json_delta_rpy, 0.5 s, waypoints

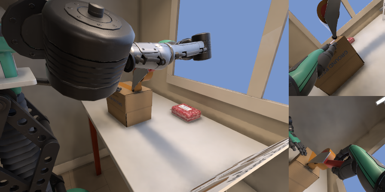R 475 -215 357, 28 66 -70, -3 73 68, 17, tips 15 33 124, 20 65 126, 4 64 125, -13 55 120, -28 60 109. L 347 41 128, 45 -16 -88, -83 29 -48, 30, tips 55 -104 74, 27 -143 97, 4 -154 102, -18 -145 97, -40 -122 86. Base. Camera 39 -647 435, 61 72 -34, 77 -64 1

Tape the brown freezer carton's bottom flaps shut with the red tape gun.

{"right": {"position": {"x": 1.2, "y": -18.8, "z": -4.6}, "rotation": {"roll": 12.1, "pitch": -0.4, "yaw": 1.0}, "grip": 0.02, "thumb": {"thumb_x": -2.9, "thumb_y": 30.2, "thumb_z": -13.1}, "index": {"index_x": 0.2, "index_y": -22.8, "index_z": -8.7}, "middle": {"middle_x": 0.6, "middle_y": -12.2, "middle_z": -4.4}, "ring": {"ring_x": 0.6, "ring_y": -2.7, "ring_z": -1.4}, "little": {"little_x": 0.1, "little_y": 0.0, "little_z": 0.0}}, "left": {"position": {"x": -1.5, "y": 0.4, "z": -9.2}, "rotation": {"roll": 0.5, "pitch": 2.4, "yaw": 0.0}, "grip": 0.15, "thumb": {"thumb_x": 0.0, "thumb_y": 0.0, "thumb_z": -0.1}, "index": {"index_x": 0.8, "index_y": 3.7, "index_z": 5.0}, "middle": {"middle_x": 0.5, "middle_y": 4.0, "middle_z": 4.5}, "ring": {"ring_x": 1.5, "ring_y": 4.0, "ring_z": 4.1}, "little": {"little_x": -0.1, "little_y": 2.0, "little_z": 2.5}}, "base": {"forward": 0.0, "left": -0.1, "turn_left": 0.0}}
